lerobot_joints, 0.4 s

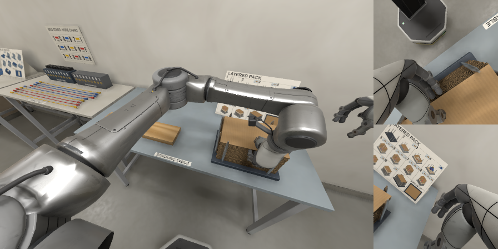R joints 57 102 -50 128 70 -59 59, 581 -434 263, 8 1 -100, 99 -8 8, 56, tips 13 15 134, 26 87 135, 7 87 135, -11 43 71. L joints 96 12 -72 92 -104 92 95, 497 -162 162, 82 -6 -57, 57 -4 82, 29, tips 15 -26 133, 26 -71 135, 7 -72 134, -11 -46 66. Torso joints 697. Base. Head 14 41. Camera 137 17 554, 72 19 -66, 25 -97 0
{"right_j1.pos": 56.8, "right_j2.pos": 102.0, "right_j3.pos": -50.2, "right_j4.pos": 127.9, "right_j5.pos": 70.3, "right_j6.pos": -58.7, "right_j7.pos": 58.7, "right_grip.pos": 54, "right_thumb_x.pos": 12.7, "right_thumb_y.pos": 14.6, "right_thumb_z.pos": 133.8, "right_index_x.pos": 25.7, "right_index_y.pos": 86.8, "right_index_z.pos": 135.4, "right_middle_x.pos": 7.0, "right_middle_y.pos": 86.9, "right_middle_z.pos": 135.2, "right_ring_x.pos": -10.7, "right_ring_y.pos": 43.4, "right_ring_z.pos": 70.8, "left_j1.pos": 96.2, "left_j2.pos": 11.6, "left_j3.pos": -72.0, "left_j4.pos": 91.8, "left_j5.pos": -104.3, "left_j6.pos": 91.5, "left_j7.pos": 94.7, "left_grip.pos": 28, "left_thumb_x.pos": 14.6, "left_thumb_y.pos": -26.3, "left_thumb_z.pos": 133.4, "left_index_x.pos": 26.1, "left_index_y.pos": -71.0, "left_index_z.pos": 134.9, "left_middle_x.pos": 7.0, "left_middle_y.pos": -72.1, "left_middle_z.pos": 134.5, "left_ring_x.pos": -10.7, "left_ring_y.pos": -45.6, "left_ring_z.pos": 65.6, "t1.pos": 697.3, "forward.pos": 0.0, "left.pos": 0.0, "turn_left.pos": 0.0, "pan.pos": 14.3, "tilt.pos": 41.3}

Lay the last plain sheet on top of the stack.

{"right_j1.pos": 56.9, "right_j2.pos": 101.9, "right_j3.pos": -50.1, "right_j4.pos": 128.0, "right_j5.pos": 70.3, "right_j6.pos": -58.9, "right_j7.pos": 58.7, "right_grip.pos": 54, "right_thumb_x.pos": 13.0, "right_thumb_y.pos": 14.8, "right_thumb_z.pos": 133.8, "right_index_x.pos": 25.7, "right_index_y.pos": 86.8, "right_index_z.pos": 135.6, "right_middle_x.pos": 6.9, "right_middle_y.pos": 86.3, "right_middle_z.pos": 135.3, "right_ring_x.pos": -10.7, "right_ring_y.pos": 43.4, "right_ring_z.pos": 70.5, "left_j1.pos": 96.4, "left_j2.pos": 13.1, "left_j3.pos": -71.3, "left_j4.pos": 100.8, "left_j5.pos": -102.8, "left_j6.pos": 94.1, "left_j7.pos": 102.0, "left_grip.pos": 37, "left_thumb_x.pos": 13.9, "left_thumb_y.pos": -24.0, "left_thumb_z.pos": 134.2, "left_index_x.pos": 25.1, "left_index_y.pos": -78.0, "left_index_z.pos": 135.9, "left_middle_x.pos": 7.0, "left_middle_y.pos": -77.4, "left_middle_z.pos": 135.5, "left_ring_x.pos": -10.7, "left_ring_y.pos": -43.6, "left_ring_z.pos": 70.6, "t1.pos": 697.3, "forward.pos": 0.0, "left.pos": 0.0, "turn_left.pos": 0.0, "pan.pos": 14.2, "tilt.pos": 41.4}
